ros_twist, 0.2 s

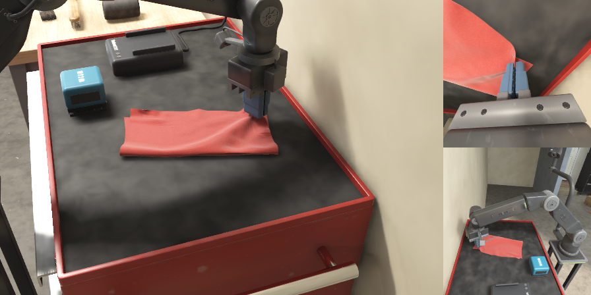R 554 14 990, 0 0 -100, 88 47 0, 2. Camera 266 -672 1493, 24 74 -63, 95 -31 -1

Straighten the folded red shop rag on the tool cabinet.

twist: {linear: {x: 0.000, y: 0.000, z: -0.030}, angular: {x: 0.00, y: 0.00, z: 0.00}}
gripper: {position: 0.028}
